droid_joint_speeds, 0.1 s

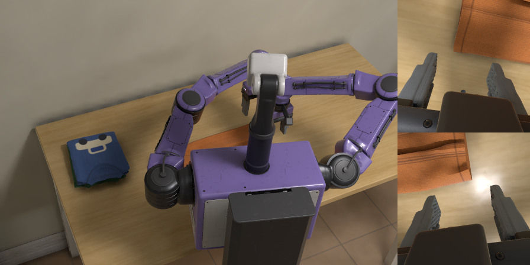R joints 129 47 54 122 -46 -86 71, 415 -166 107, 0 0 -100, 31 -95 0, 65. L joints 99 -15 80 44 -42 -106 -71, 543 -124 107, 0 0 -100, -30 95 0, 65. Torso joints 669. Base. Camera -916 321 1466, 70 -12 -70, -14 -99 3

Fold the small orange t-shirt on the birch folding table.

[-0.05, -0.01, -0.02, 0.00, -0.08, 0.06, -0.01, 0.36, -0.04, -0.01, -0.03, 0.00, -0.04, 0.06, -0.03, 0.35, 0.000, 0.000, 0.000, 0.00]
